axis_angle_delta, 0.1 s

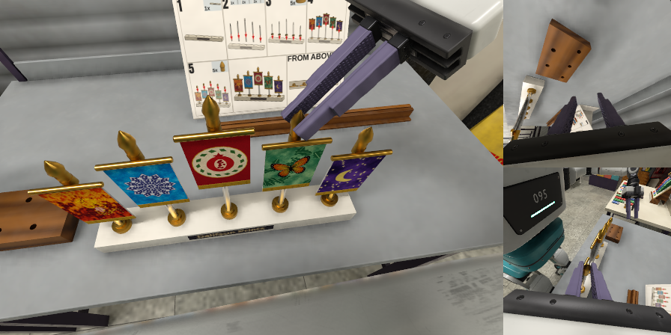R 330 -103 259, -20 72 -67, 96 28 0, 17. L 462 411 163, 42 -53 -74, 78 62 0, 51. Base. Head -10 55. Camera 141 -12 452, 56 -10 -82, -17 -99 0

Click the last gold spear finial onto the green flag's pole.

right position: 0.0 -0.1 -0.2; rotation: -0.16 0.98 0.09 0.2; gripper: 0.1
left position: 0.0 0.0 0.0
base: 0.0 0.0 0.0
